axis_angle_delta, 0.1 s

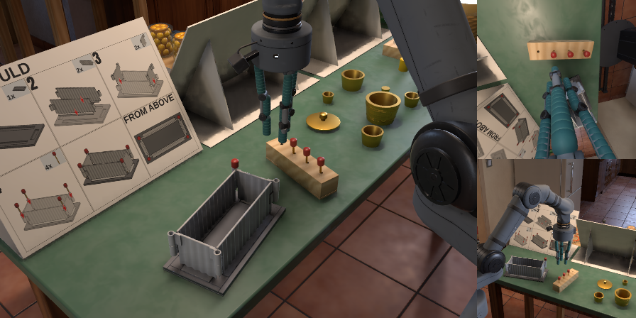R 584 -212 114, 0 0 -100, -88 -47 0, 28. Base. Camera 106 425 614, 55 -60 -58, -75 -66 -2

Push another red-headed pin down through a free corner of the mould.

position: -0.7 -3.6 -0.7; rotation: -0.96 0.23 0.17 0.2
base: 0.0 0.0 0.0
